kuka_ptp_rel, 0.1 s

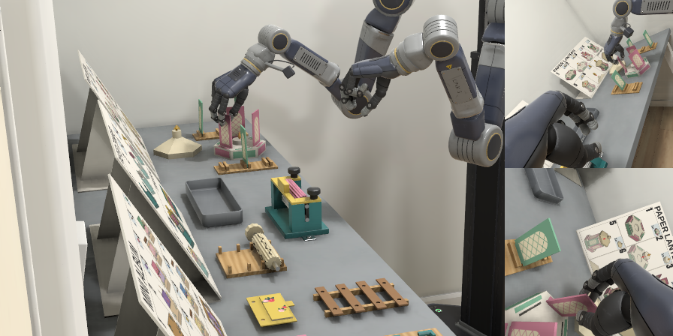R joints 45 25 -36 105 12 -80 -24, 526 -328 103, 14 -33 -93, 97 25 6, 16, tips 15 31 125, 24 62 126, 6 62 126, -10 42 59, -22 41 54. L joints 12 29 5 114 57 -110 -39, 441 131 210, 17 -30 -94, -47 81 -34, 16, tips 15 -31 125, 23 -63 126, 7 -62 125, -10 -40 66, -21 -39 59. Torso joints 568. Base. Camera 1459 1535 630, -45 -84 -30, -87 48 -4

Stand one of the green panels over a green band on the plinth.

R: GRIP(16.4)
R: SET_thumb({thumb_x 0.6, thumb_y 1.3, thumb_z 0.0})
L: GRIP(16.4)
